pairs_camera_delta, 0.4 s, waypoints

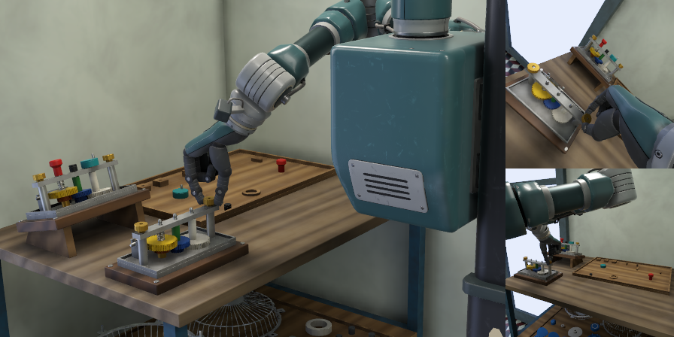R -73 47 1396, 3 96 27, -88 -10 47, 7, tips 12 30 125, 16 61 126, 7 44 72, -10 41 64, -22 40 58. Camera 518, -3 -96 -27

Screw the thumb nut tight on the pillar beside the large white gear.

position x=+0 y=+0 z=+0 grip=+7 thumb thumb_x=+2 thumb_y=-6 thumb_z=+0 index index_x=-2 index_y=+5 index_z=+0 middle middle_x=+0 middle_y=+0 middle_z=-1 ring ring_x=+0 ring_y=+0 ring_z=+0 little little_x=+0 little_y=+0 little_z=+0
